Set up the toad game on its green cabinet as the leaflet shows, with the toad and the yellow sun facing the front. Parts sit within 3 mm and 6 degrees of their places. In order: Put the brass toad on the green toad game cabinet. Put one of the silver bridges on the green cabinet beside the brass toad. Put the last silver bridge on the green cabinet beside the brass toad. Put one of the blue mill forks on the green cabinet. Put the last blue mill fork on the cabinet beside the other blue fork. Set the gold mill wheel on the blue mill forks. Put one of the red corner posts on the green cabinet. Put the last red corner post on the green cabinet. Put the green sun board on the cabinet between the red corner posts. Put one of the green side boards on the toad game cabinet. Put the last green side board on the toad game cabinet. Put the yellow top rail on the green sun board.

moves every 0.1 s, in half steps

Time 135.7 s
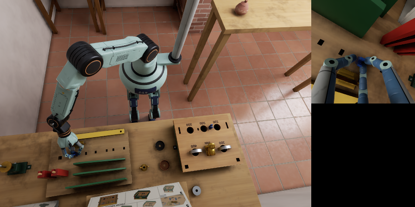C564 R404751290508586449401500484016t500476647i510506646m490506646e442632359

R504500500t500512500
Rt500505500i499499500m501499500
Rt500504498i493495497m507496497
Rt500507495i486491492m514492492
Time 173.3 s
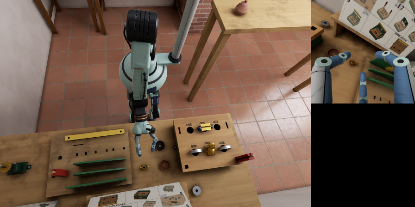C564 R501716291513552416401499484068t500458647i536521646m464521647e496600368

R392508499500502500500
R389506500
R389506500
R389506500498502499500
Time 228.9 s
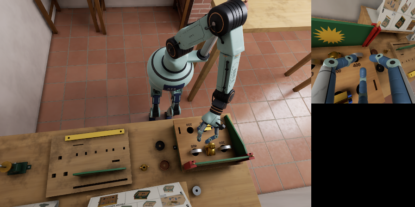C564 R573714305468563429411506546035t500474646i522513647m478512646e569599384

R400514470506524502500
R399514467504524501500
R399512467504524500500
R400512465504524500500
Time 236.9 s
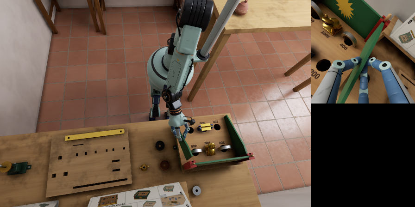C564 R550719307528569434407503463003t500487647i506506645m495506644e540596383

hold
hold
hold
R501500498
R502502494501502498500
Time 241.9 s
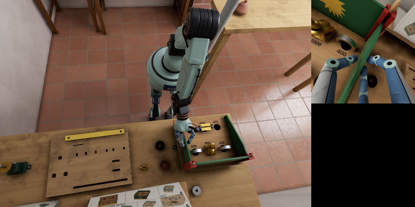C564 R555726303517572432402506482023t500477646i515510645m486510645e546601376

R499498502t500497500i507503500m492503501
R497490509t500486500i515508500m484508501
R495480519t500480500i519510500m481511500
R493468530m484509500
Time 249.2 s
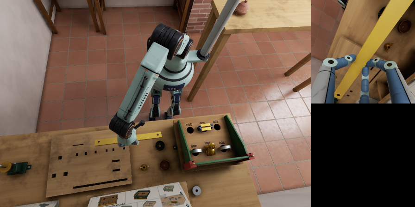C564 R485718302503600502515501401023t500472646i508513642m491513642e519613367

R599462475
R597464474
R599464475501500498500
R599468475
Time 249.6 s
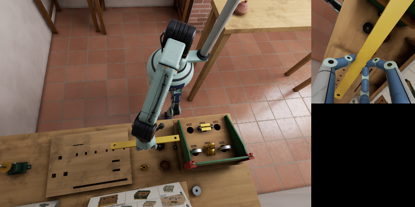C564 R506710297504600502514501401023t500472646i508513642m491513642e529608368

R599468475
R601470475501500498500
R600472477503500499500
R603474476
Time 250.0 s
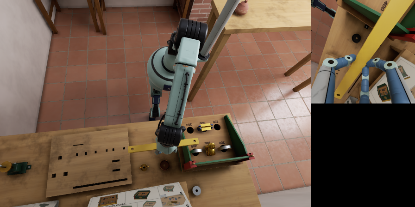C564 R528703292504600503514502401023t500472646i508513642m491513642e538607368

R603476476502500501500
R604478477
R604480478
R602480478502500501500
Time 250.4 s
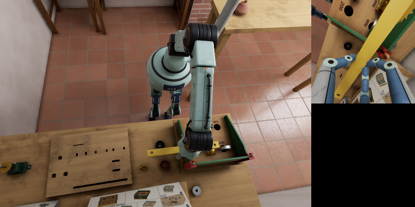C564 R551698287504600504514503401023t500472646i508513642m491513642e547608366

R604480477
R604484477
R604484477499500502500
R603484476
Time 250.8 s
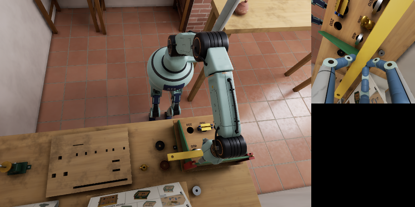C564 R574694282502600504514504401023t500472646i508513642m491513642e557613362

R604486478
R601492480499500502500
R580514485
R555534490
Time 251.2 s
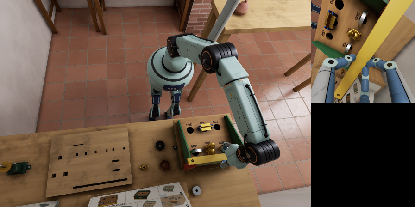C564 R595694278500600504514504401023t500472646i508513642m491513642e567621357

R525538494
R507534498
R500520500
hold
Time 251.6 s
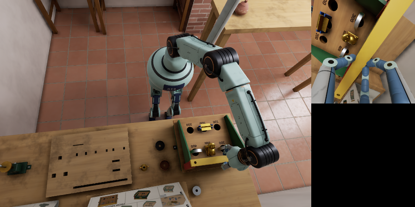C564 R598700277501600504514504401023t500472646i508513642m491513642e569624355

R500500500
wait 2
R500502500
R501504498502500501500
R501506498
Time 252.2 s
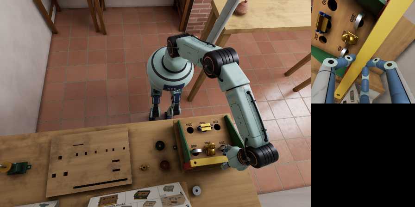C564 R598701277501600505514504401023t500472646i508513642m491513642e569625355

R501506498503500499500
R500508500
R498510499
R500510500
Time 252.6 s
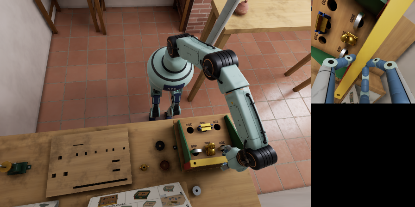C564 R598703277501600506514505401023t500472646i508513642m491513642e569626354

R500510500
R500510500
R500510500
R500510500
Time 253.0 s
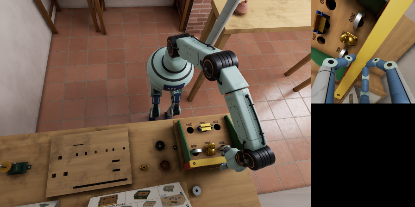C564 R598705277501600506514506401023t500472646i508513642m491513642e569627353

R500510500
R500510500
R500508500
hold
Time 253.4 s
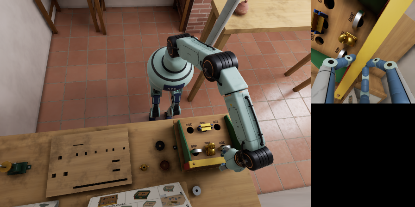C564 R598707277501600506514506401023t500472646i508513642m491513642e569627353

R500502500
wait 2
Rt500511496i496494497m504494497
Rt500501500i499500500m501500500
Rt500498500i502501500m498501500
Rt500496500i504502500m496502500
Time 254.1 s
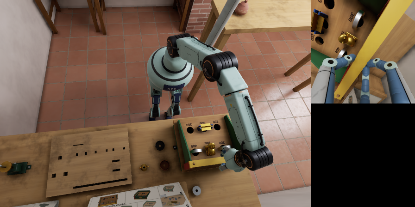C564 R598707277501600506514506401025t500471647i508514642m491514642e569627353

Rt500490500i516506502m485505502
Rt500489500i521508504m480507504
Rt500495500i517503504m483503504
Rt500501500
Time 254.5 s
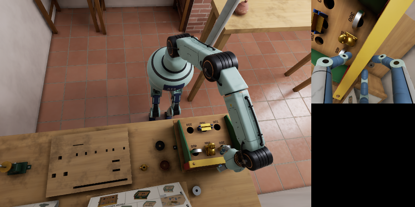C564 R598708277501600506514506401054t500461647i526520645m474519645e569627353

R500490500i504498501
R501474498m498500501
R500456500i502500501
R498440506i501500500
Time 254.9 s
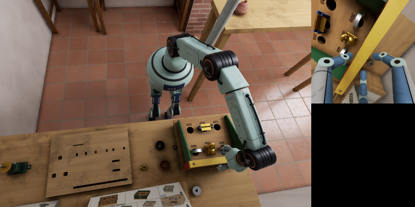C564 R598702277501600506514505401055t500464647i530518646m470518647e569626354

R496434518i501500500
R495434530
R494444545
R493456559
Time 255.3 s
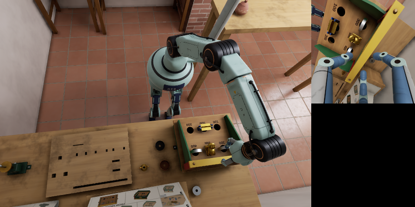C564 R597689283501600505514505401056t500464647i531518647m469519647e567617361

R492466569502500501500
R489476571
R490484562
R495490549
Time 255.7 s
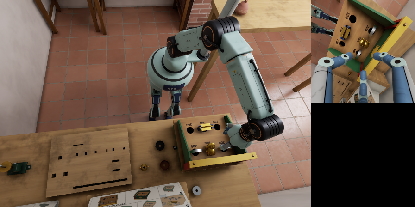C564 R595684296501600505514505401056t500464647i531518647m469519647e564604373

R498494529
R500498513
hold
hold
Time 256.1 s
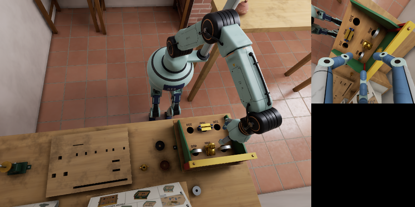C564 R594683302501600506514506401056t500464647i531518647m469519647e563602377

hold
hold
hold
hold
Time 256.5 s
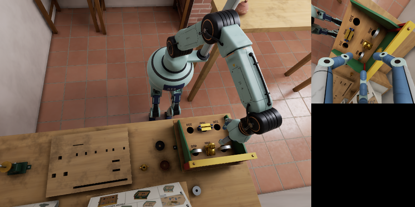C564 R594683302501600506514506401056t500464647i531518647m469519647e563602376

hold
hold
hold
hold
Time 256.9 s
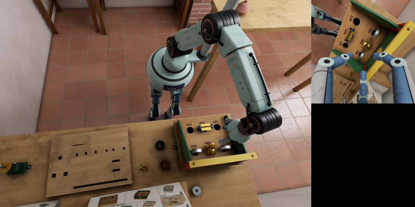C564 R594683302501600506514506401056t500464647i531518647m469519647e563602376

done
